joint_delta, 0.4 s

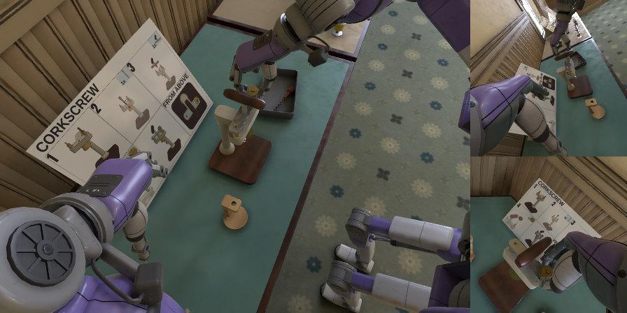R joints 141 37 -88 107 -103 74 -128, 552 -42 239, 0 0 -100, 93 37 0, 19, tips 15 29 124, 24 63 126, 6 63 126, -10 40 64. L joints 125 52 -47 74 103 -103 -33, 545 290 328, 0 0 -100, -46 89 0, 96, tips 15 12 123, 24 -105 124, 6 -106 125, -10 -40 66. Torso joints 306. Camera 375 329 702, 25 -40 -88, -87 -48 -3

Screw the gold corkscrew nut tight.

R532455467504459588710484t502521493i498488496m500488495r500500496 Lt500500500i500500500m500500500r500500500
